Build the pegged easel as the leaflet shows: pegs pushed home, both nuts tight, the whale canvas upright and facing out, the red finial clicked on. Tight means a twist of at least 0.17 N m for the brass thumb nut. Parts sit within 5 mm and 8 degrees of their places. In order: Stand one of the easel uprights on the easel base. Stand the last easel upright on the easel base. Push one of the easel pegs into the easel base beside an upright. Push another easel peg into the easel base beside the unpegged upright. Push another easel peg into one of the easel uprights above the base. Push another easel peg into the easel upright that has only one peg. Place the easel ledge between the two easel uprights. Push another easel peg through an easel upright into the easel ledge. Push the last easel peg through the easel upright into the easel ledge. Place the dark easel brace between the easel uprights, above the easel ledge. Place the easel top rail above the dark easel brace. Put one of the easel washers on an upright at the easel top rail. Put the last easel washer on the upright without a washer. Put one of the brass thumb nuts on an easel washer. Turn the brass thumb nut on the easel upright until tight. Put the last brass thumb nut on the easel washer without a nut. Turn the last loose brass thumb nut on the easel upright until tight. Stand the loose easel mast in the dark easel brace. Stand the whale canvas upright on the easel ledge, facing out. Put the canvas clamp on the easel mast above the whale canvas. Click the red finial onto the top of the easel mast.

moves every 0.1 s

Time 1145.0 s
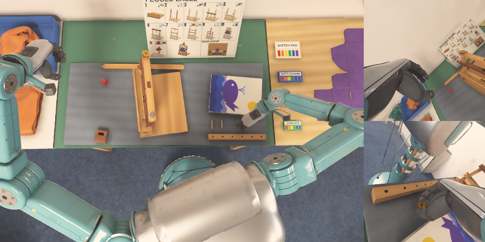C579 R571776300495600499415495448017t515532624i524565625m506563625e636687281 L414660318500600500495500400033t515477625i524430625m507429626e398657241

R474466499496491513500i499492498
R465466498495490514500
R461465498495489514500
R460464498496489514500
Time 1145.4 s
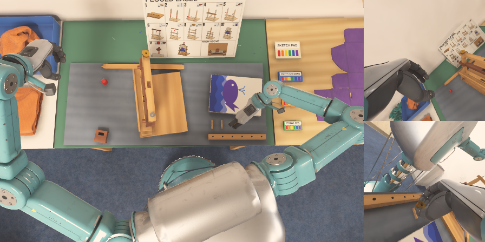C579 R556761299477597490427476436016t515532624i524565625m506562625e635690284 L414660318500600500495500400033t515477625i524430625m507429626e398657241

R459463498497489513500e487515516
R459462498497489511500
R459462498498489510500
R459462497499489508500
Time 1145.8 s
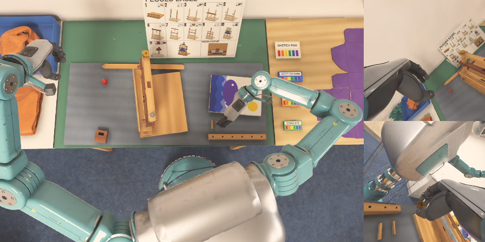C579 R538745298464592482443463427016t515532624i524565625m506562625e628696291 L414660318500600500495500400033t515477625i524430625m507429626e398657241

R459461497500489507500
R459460497502490505500
R460460497503490504500
R460460497503490503500e458504531
